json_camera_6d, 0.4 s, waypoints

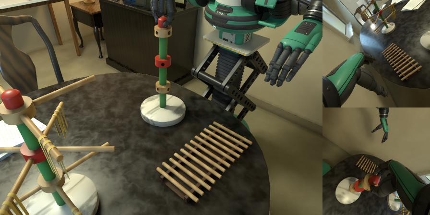R 4 -285 762, 0 79 61, 71 43 -56, 30, tips 15 24 124, 24 69 125, 6 69 125, -10 40 65, -21 40 58. L 328 -98 635, 1 79 61, 77 -39 50, 96, tips 15 12 123, 21 -106 124, 4 -106 125, -13 -107 122, -28 -104 102. Base. Camera 627, 0 -79 -61
{"right": {"position": [0.004, -0.285, 0.762], "rotation": [0.702, -0.436, 0.563, 0.712, 0.427, -0.557], "gripper": 0.030, "thumb": [0.015, 0.024, 0.124], "index": [0.024, 0.069, 0.125], "middle": [0.006, 0.069, 0.125], "ring": [-0.010, 0.040, 0.065], "little": [-0.021, 0.040, 0.058]}, "left": {"position": [0.328, -0.098, 0.635], "rotation": [-0.632, -0.473, 0.614, 0.775, -0.391, 0.497], "gripper": 0.096, "thumb": [0.015, 0.012, 0.123], "index": [0.021, -0.106, 0.124], "middle": [0.004, -0.106, 0.125], "ring": [-0.013, -0.107, 0.122], "little": [-0.028, -0.104, 0.102]}, "base": [0.000, 0.000, 0.000]}

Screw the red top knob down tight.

{"right": {"position": [0.004, -0.284, 0.764], "rotation": [0.546, -0.512, 0.663, 0.838, 0.329, -0.436], "gripper": 0.025, "thumb": [0.016, 0.029, 0.123], "index": [0.023, 0.066, 0.125], "middle": [0.006, 0.063, 0.125], "ring": [-0.010, 0.040, 0.065], "little": [-0.021, 0.039, 0.059]}, "left": {"position": [0.328, -0.098, 0.635], "rotation": [-0.632, -0.473, 0.614, 0.775, -0.390, 0.497], "gripper": 0.096, "thumb": [0.015, 0.012, 0.123], "index": [0.021, -0.106, 0.124], "middle": [0.004, -0.106, 0.125], "ring": [-0.013, -0.107, 0.122], "little": [-0.028, -0.104, 0.102]}, "base": [0.000, 0.000, 0.000]}
